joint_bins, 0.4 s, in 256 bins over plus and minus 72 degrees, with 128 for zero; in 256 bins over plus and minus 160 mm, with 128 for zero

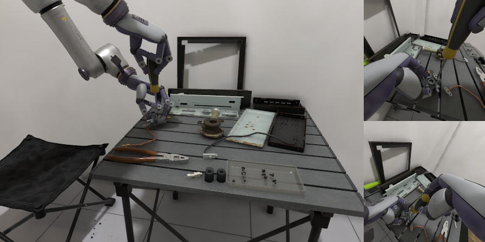R joints -28 75 82 86 -47 -31, 570 28 181, 21 16 -97, 76 -64 6, 14, tips 15 35 136, 24 69 138, 6 63 137, -11 28 71. L joints 17 95 62 -112 -35 83, 602 62 23, -30 -55 -78, -88 48 0, 31, tips 17 -29 136, 24 -73 137, 5 -79 137, -11 -28 70. Camera 145 -487 320, 66 63 -40, 69 -72 -1

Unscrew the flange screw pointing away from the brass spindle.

138 119 154 41 153 142 1 128 128 128 128 128 128 128 130 129 128 128 128 128 128 128 128 128 128 37 128 128 128 128 128 128 128 127 128 128 128 128
